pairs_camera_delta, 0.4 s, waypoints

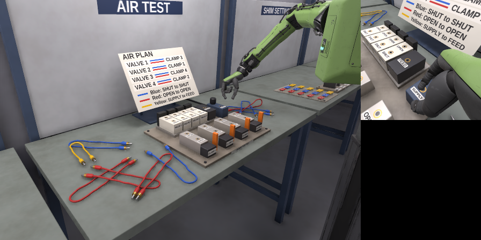R 253 -121 1277, -7 100 -7, -96 -5 26, 12, tips 15 27 124, 15 65 125, 6 44 74, -10 40 66. Base. Camera 1361, 0 -92 -39

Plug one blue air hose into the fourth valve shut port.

position x=+76 y=+6 z=+38 rotation rx=-7.8 ry=-1.5 rz=+5.0 grip=+1 thumb thumb_x=+0 thumb_y=+0 thumb_z=+0 index index_x=+0 index_y=+0 index_z=+0 middle middle_x=+0 middle_y=+0 middle_z=+1 ring ring_x=+0 ring_y=+0 ring_z=-1 | base forward=+0 left=+0 turn_left=+0.0
